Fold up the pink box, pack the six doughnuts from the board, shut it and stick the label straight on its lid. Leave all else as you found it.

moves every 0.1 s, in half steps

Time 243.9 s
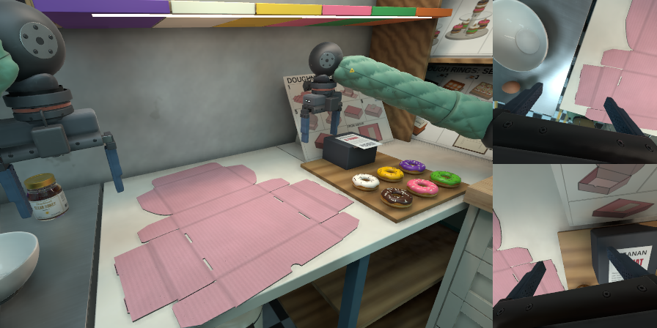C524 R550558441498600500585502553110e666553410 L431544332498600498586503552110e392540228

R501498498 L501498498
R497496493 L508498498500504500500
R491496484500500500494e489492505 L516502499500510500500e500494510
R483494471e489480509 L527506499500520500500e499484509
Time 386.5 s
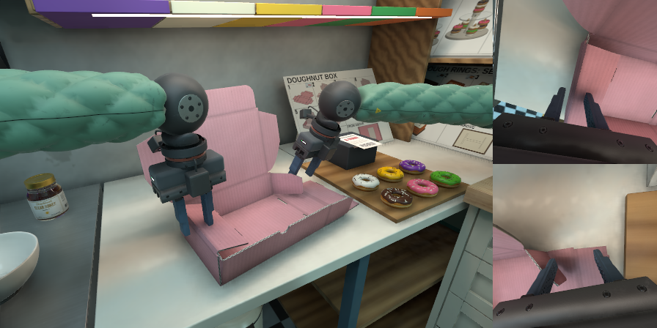C524 R531574407466592519578515561065e674536390 L473566342499600499583502556034e384504260

R481490457507504490500
R476490459508504488500
R469492463507504490500
R465492467507504490500
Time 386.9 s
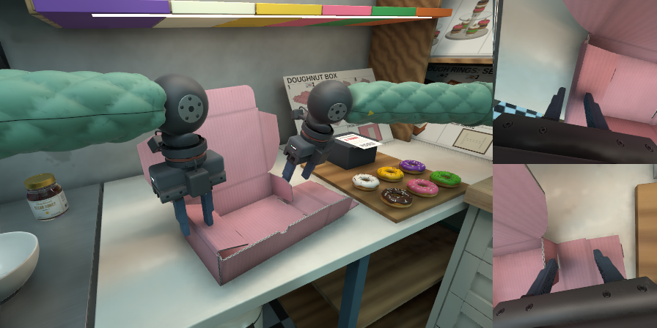C524 R526573399473593525580507560065e665535395 L473566342499600499583502556034e384504260

R461496474504504491500
R459496480504504493500
R457500488
R458500495
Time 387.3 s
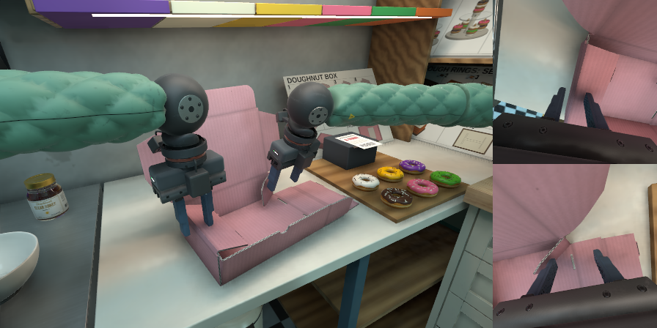C524 R517573396478594528582502557065e653535400 L473566342499600499583502556034e384504261

R467502499
R478500500
R488498501
hold
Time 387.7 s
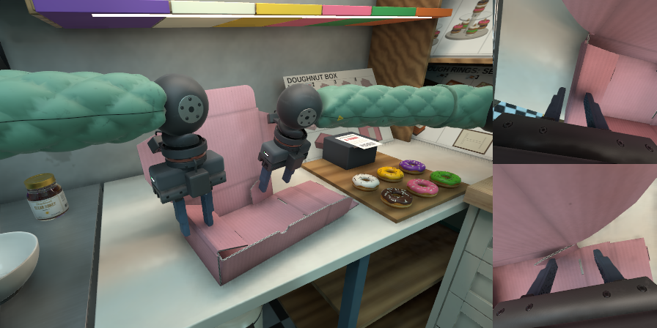C524 R512574396478594528582502558065e648536401 L473566342499600499583502556034e384504261

hold
hold
R506492496
R513486495
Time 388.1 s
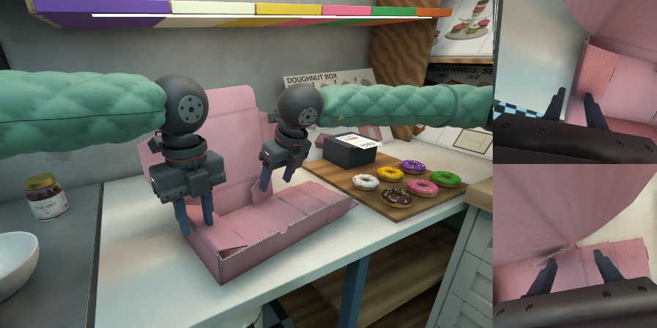C524 R513573396478594528582502558066e648535401 L473566342499600499583502556034e384504261

R521476495
R523470494503500499500
R520462492504500502500
R512462490504500502500
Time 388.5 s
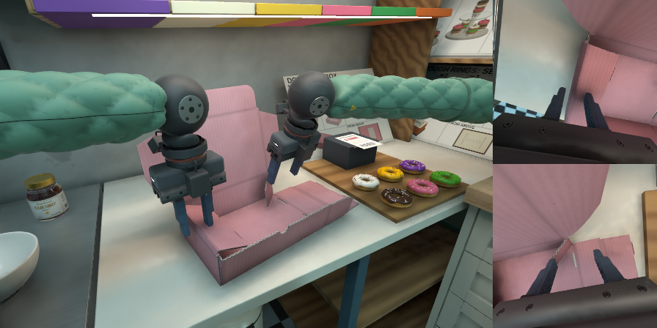C524 R517568395478593529582501558065e653533400 L473566342499600499583502556034e384504261

R509468487504500502500
R507484486504500502495
R502506487504500502500
R498526490504500502491e496510500
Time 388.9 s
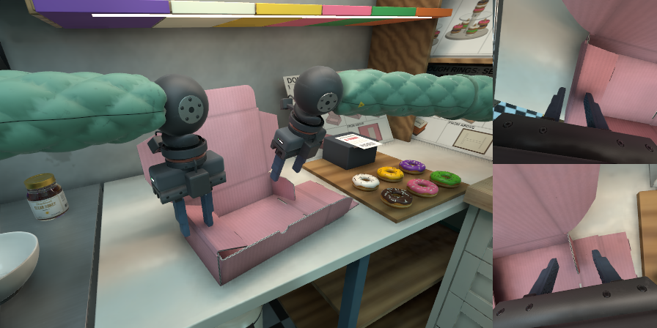C524 R519566393476592532581501558056e654532400 L473566342499600499583502556034e384504261

R497534492504500502500
R497532492503500504500
R499524493
R498514495502500501500
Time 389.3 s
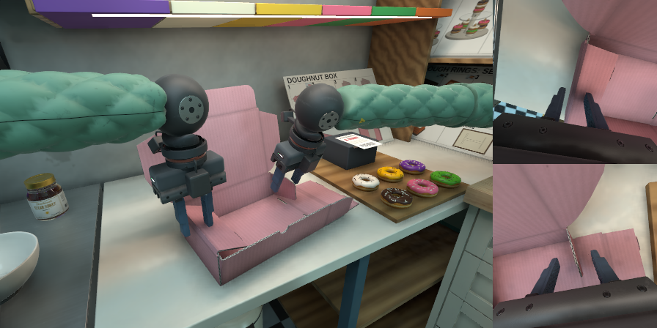C524 R518572392475591533582502558056e655535399 L473566342499600499583502556034e384503261

R497506496
R497502496500500500503
hold
hold
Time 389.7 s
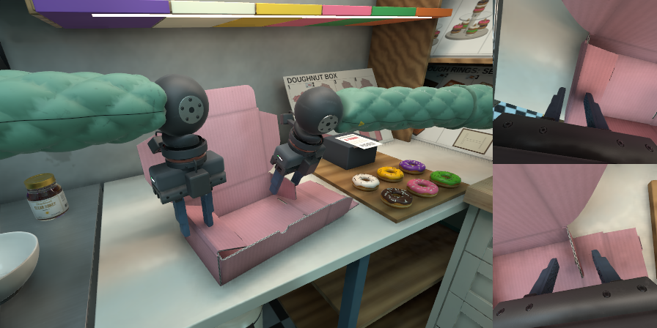C524 R518573391475591533582501558059e655535399 L473566342499600499583502556034e384503261

R501496498500500500495
hold
hold
hold
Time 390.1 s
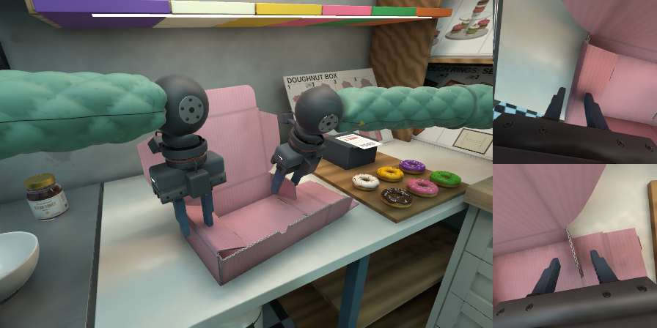C524 R518573392475591533582502558055e655535399 L473566342499600499583502556034e384503261

R499498497500500500478
hold
hold
hold
R499496497503500499481
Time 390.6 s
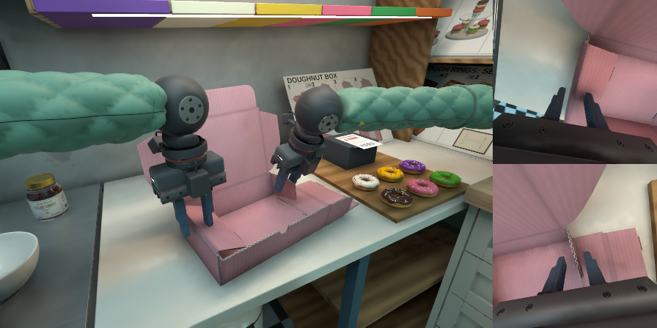C524 R518573392475591533582502558033e655535399 L473566342499600499583502556034e384503261

hold
R497496496500500500500
hold
R499498497
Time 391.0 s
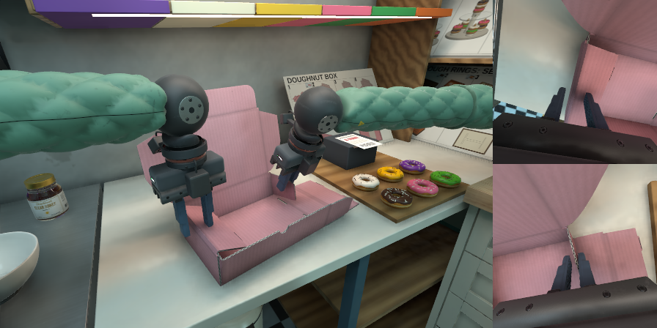C524 R518573391475591534582501558014e654535399 L473566342499600499583502556034e384503261

R499498497500500500486
hold
R499496497
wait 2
R500498496504500502500
